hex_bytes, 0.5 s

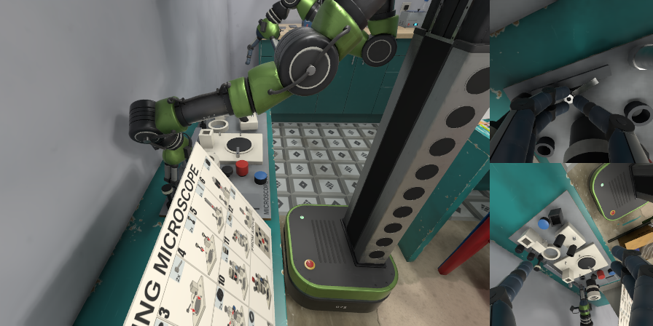R 62 254 957, -19 94 -29, 84 0 -54, 109, tips 0 -64 145, 12 63 147, -12 63 147. L -189 466 503, -3 100 -5, 48 6 88, 4, tips 0 11 145, 12 -11 146, -12 -10 146. Base. Camera 1279, -1 62 79, 100 2 0

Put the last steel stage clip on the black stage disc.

8008008008008008002158008008008008008008008008007C08B07FC800800800FFF800800800800800800800800800800800800
